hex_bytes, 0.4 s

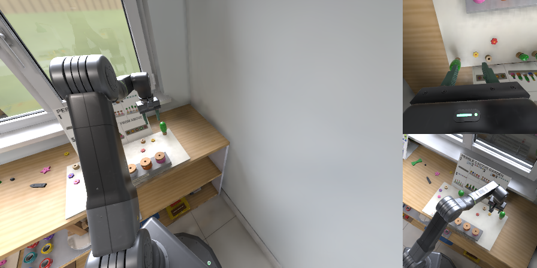R -274 523 669, -1 100 -1, -85 -1 -53, 57. Base. Camera 702, 0 69 73, 100 0 0

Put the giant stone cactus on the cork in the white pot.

62F5479728008008007BD800800800
